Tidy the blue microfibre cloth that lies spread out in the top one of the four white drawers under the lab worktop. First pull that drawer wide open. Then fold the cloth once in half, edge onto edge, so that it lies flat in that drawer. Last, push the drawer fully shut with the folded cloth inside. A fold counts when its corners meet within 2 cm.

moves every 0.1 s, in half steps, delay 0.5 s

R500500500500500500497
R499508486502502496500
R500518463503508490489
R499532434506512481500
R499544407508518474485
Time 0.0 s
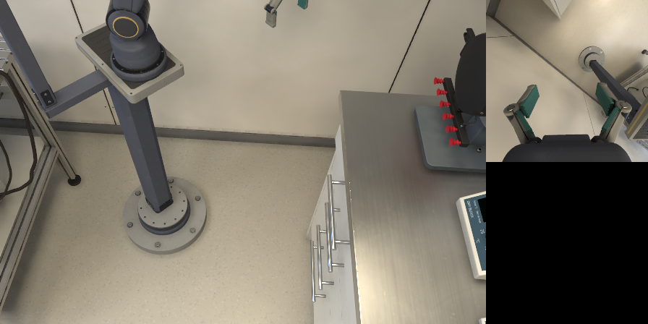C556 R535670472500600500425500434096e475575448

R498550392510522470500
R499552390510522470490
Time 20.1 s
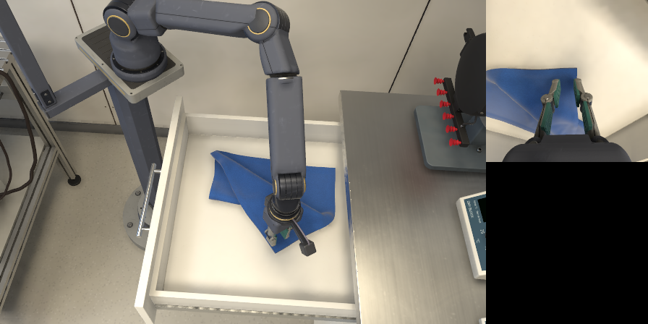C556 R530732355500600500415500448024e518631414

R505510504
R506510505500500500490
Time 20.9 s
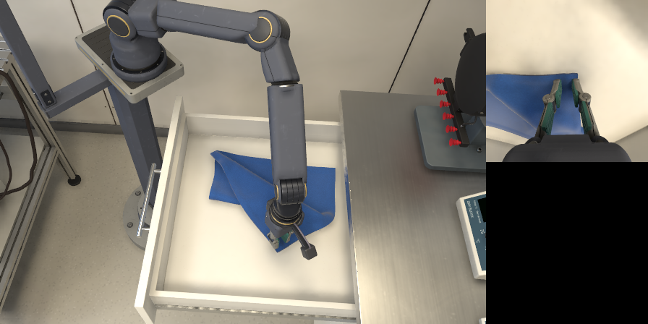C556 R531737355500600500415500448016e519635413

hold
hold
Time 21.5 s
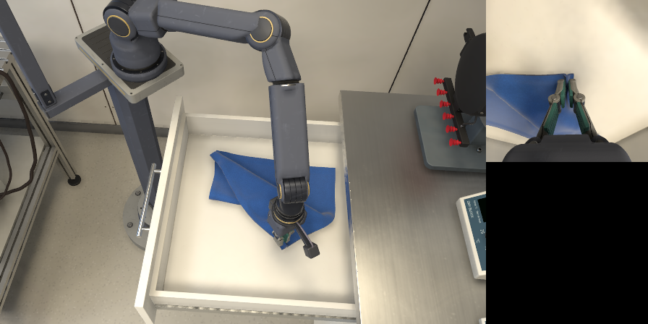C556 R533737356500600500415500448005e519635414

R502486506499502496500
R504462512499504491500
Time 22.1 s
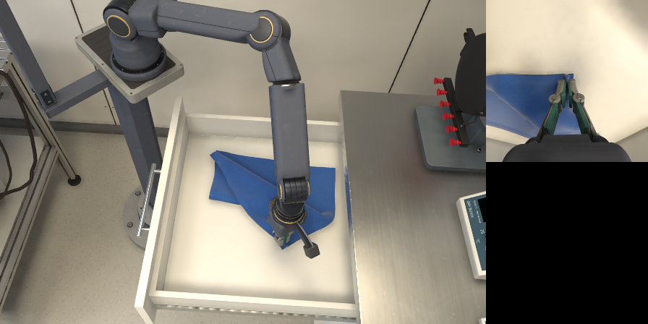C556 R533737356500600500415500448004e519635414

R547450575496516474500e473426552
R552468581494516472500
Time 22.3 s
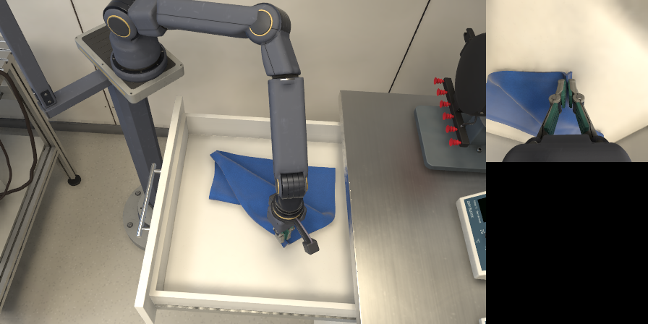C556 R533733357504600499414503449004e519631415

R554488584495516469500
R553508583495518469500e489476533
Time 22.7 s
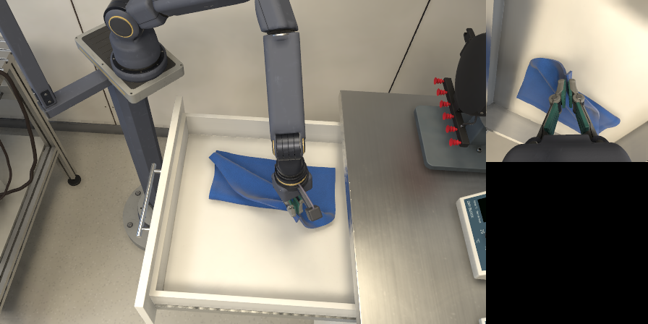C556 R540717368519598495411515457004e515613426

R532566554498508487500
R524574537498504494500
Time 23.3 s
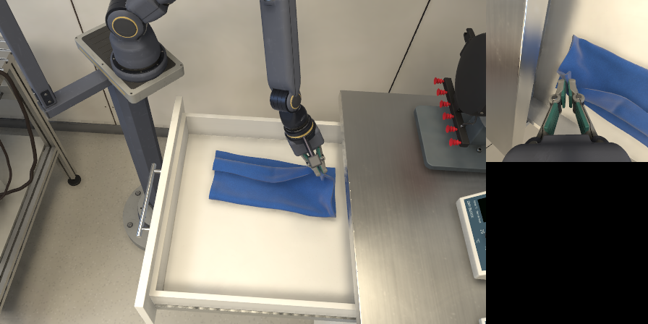C556 R556719394545588484413539471004e515607442

R500500500
hold
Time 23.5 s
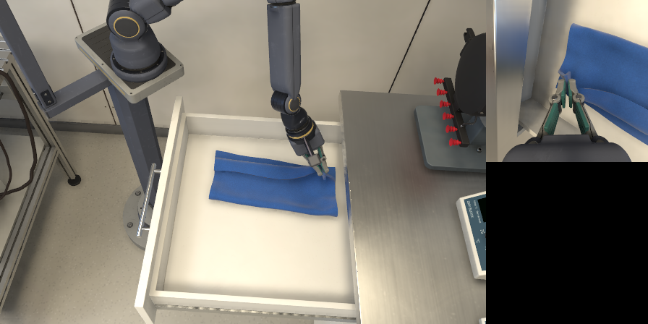C556 R559728399547587482413541472004e519615447

R500500500500500500520
hold
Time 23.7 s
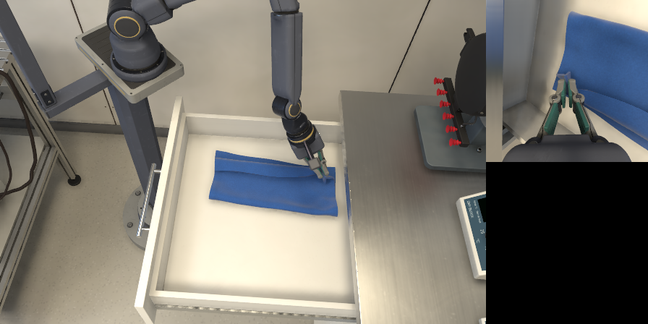C556 R559733400547587482413541472004e521620448

hold
hold
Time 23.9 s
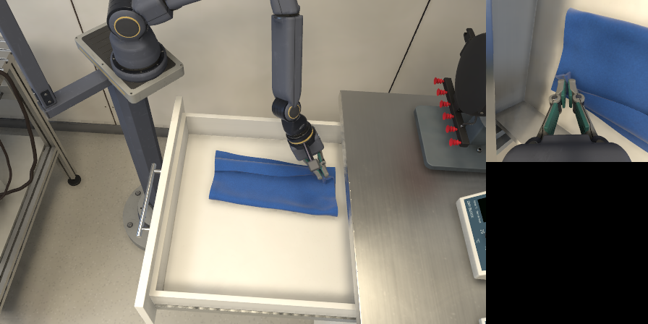C556 R560734400547586482413541472004e522621448

hold
hold
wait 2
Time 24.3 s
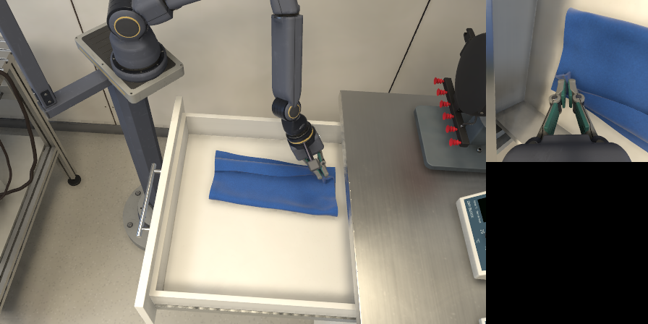C556 R560734400547586482413541472004e522621448

R498500501
R488482504
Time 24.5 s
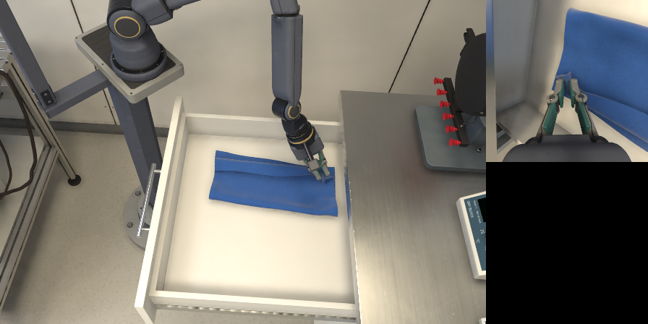C556 R560734400547586482413541472014e522621448

R476460508500498500497e478452494
R464456504499484508500
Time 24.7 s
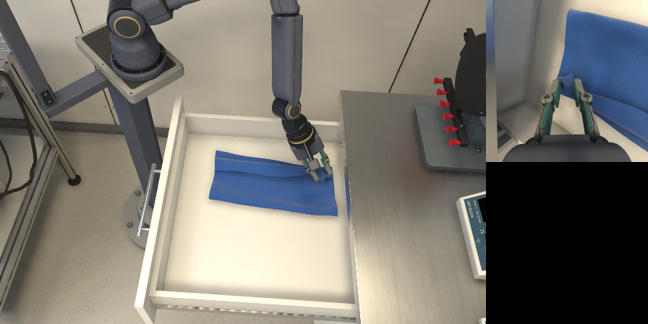C556 R560734400547586482413542472023e522621448

R452466498500468520493
R448480493500456527500
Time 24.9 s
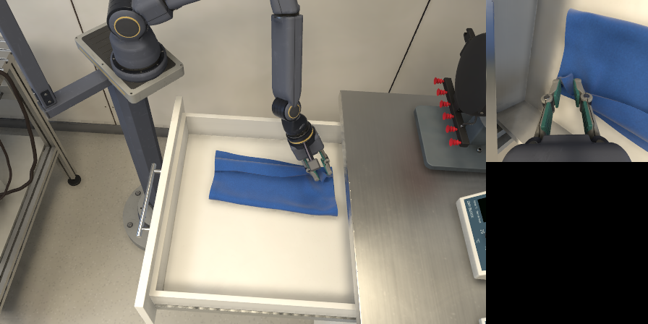C556 R560734400547586482413541472023e522621448

R449490488500450530488e477470448
R449496485500446530500e488488469
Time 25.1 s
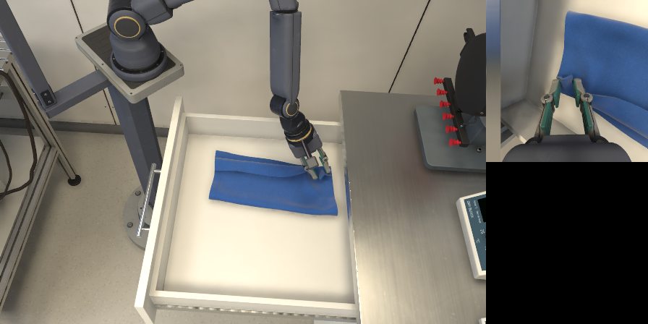C556 R558731401547586482413541472024e521619449

R447496484499446533492
R444496484498448534500
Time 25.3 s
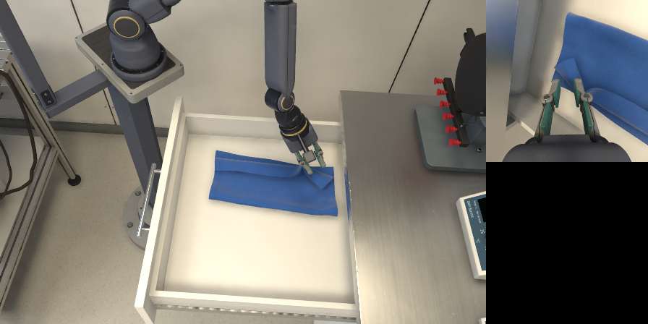C556 R553726401544588485414537465024e518612446

R445496483499446533500
R445498483499446533500
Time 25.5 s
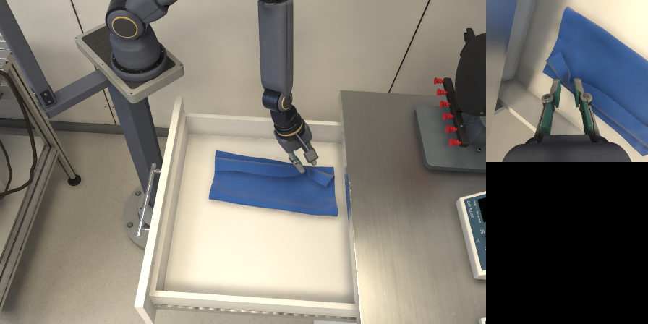C556 R546724400534594494420526446016e513606438

R448498486499448533493
R451510491498452528500
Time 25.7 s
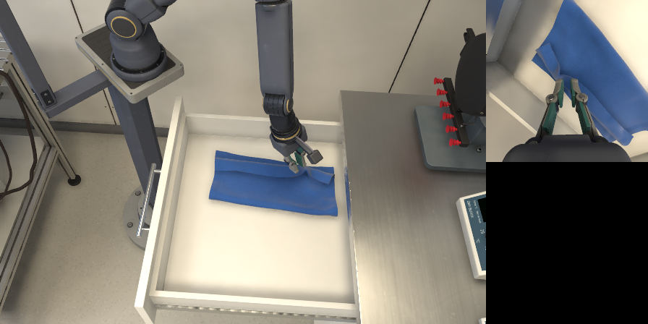C556 R541724399526596499428519433011e513605436

R455524496499458526500
R467546512499474516500
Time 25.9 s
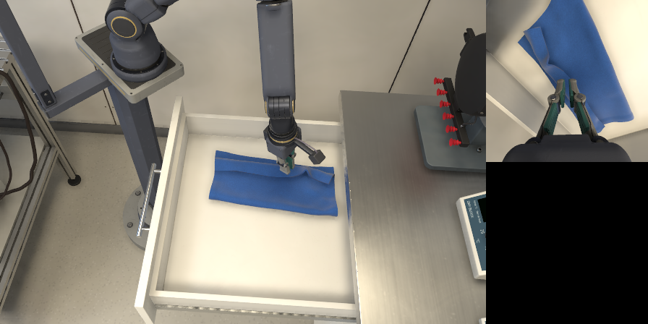C556 R534723396511599503445508417007e513606437

R481560529
R491544541
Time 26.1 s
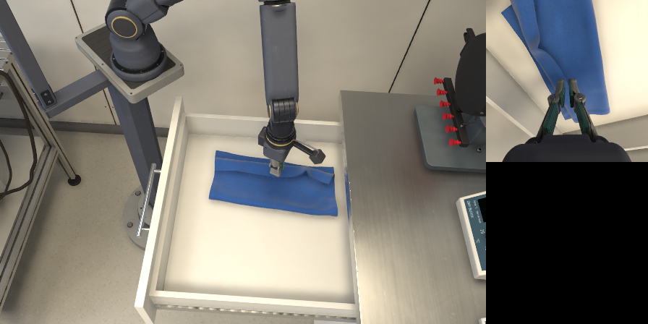C556 R529723395501600503458503409006e514607438

R496516552
R500504557500500500500
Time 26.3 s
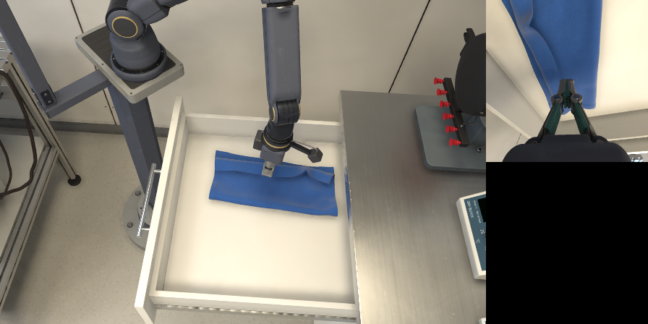C556 R523724394490599502475500403000e516610439

R500500557
R497500557e491484529
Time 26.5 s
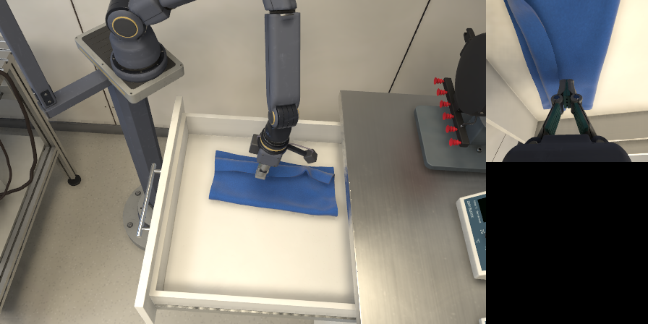C556 R520730396485599501483498401000e518614440

R498496556e487478517
R499474543e477462509
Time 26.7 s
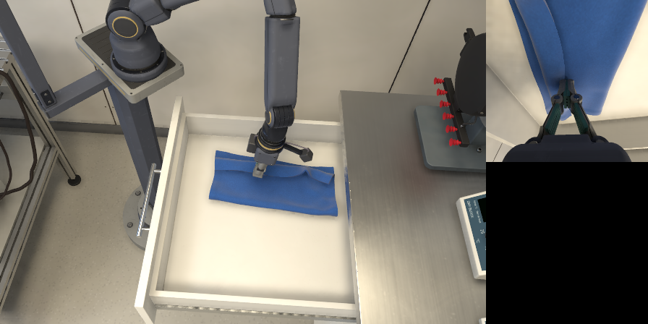C556 R520734401485599501483498402000e519616441

R500450527e468448506
R501446514e465450503
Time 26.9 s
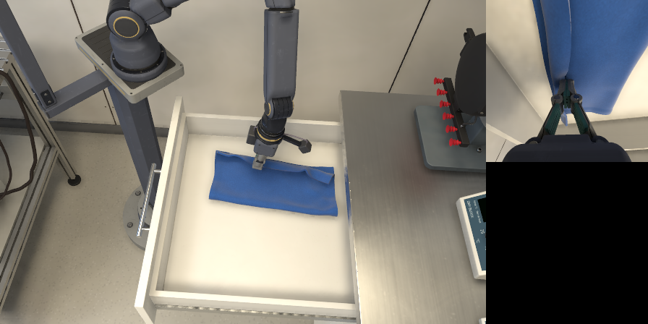C556 R520734408485599501483498402000e519615445

R501452504e472462506
R500472500
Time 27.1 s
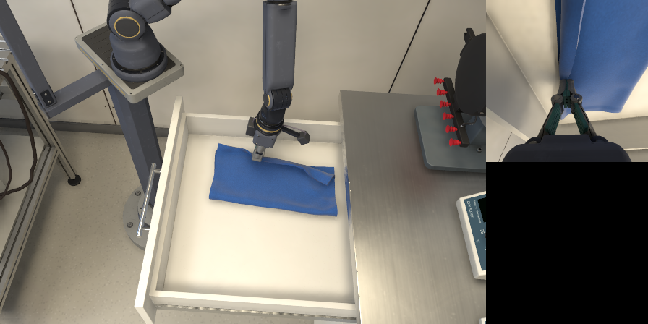C556 R519734414485599501483498402000e518613449

R499492498
hold
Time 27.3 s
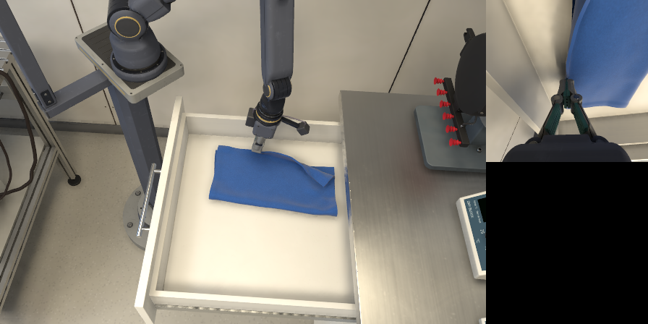C556 R519730418486599501483498402000e516609450

hold
R486494481504512495500
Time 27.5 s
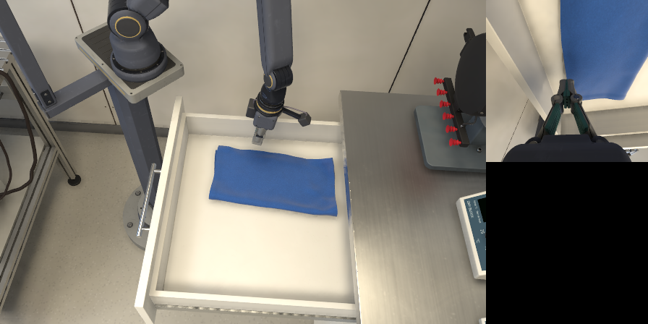C556 R519724420486599501483498402000e512603450

R467486458506524488500
R449478433509538481500
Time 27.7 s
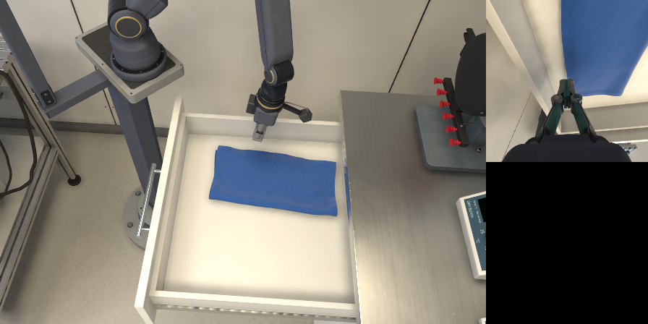C556 R519722420486599501483498402000e510600451

R436472415512548476500
R428468409513554473500
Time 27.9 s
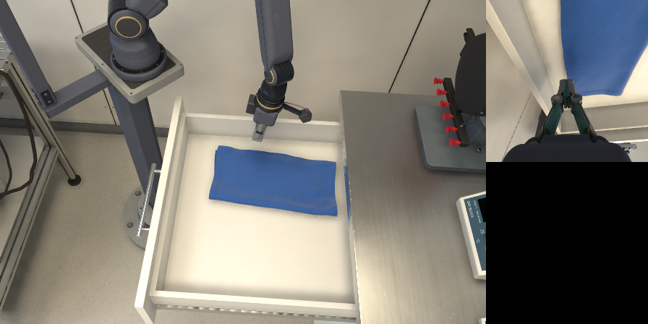C556 R519722420485599501483498402000e510600451

R427468407513556473500e413472388
R427470403514554472500
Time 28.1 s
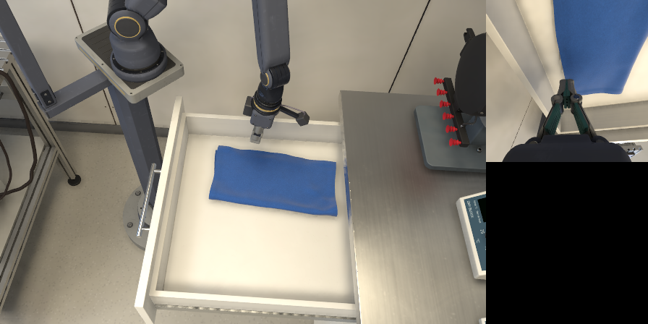C556 R517721416489599503476501403000e509599448

R425470404514556472500
R418472414514558472500
